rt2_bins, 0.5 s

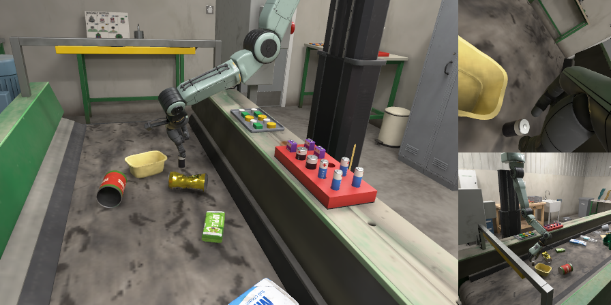R 481 -91 71, -29 0 -96, 0 -100 0, 23, tips 19 27 149, 20 85 150, 8 53 89, -13 48 80. Base. Camera 681 1051 590, -30 -86 -41, -95 30 5

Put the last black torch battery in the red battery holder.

0 128 128 112 128 128 128 204 128 128 128 128 128 128 128 128 128 128 128 128 128 128 128
